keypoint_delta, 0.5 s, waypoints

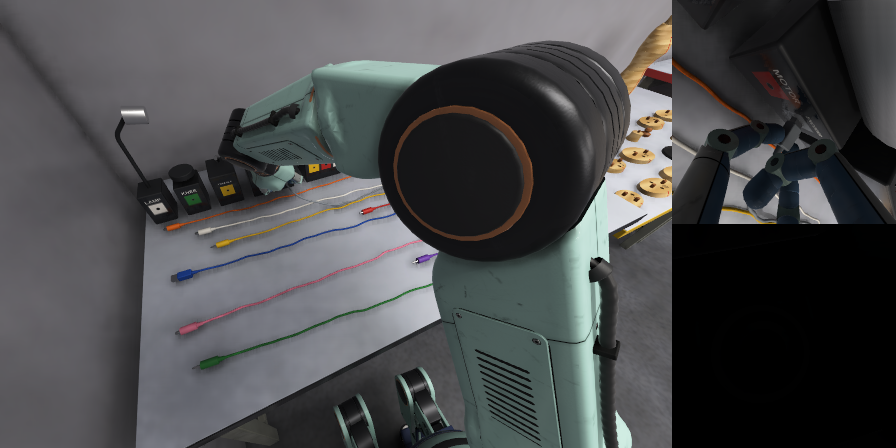R -136 415 518, 0 79 61, 68 -45 58, 15, tips 0 -8 142, -18 -10 95, -11 14 146. Base. Camera 466, 0 75 67, 100 0 0

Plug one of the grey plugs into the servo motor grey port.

R497500507510492511490505494t500518487i500500500m515480487 B500500500
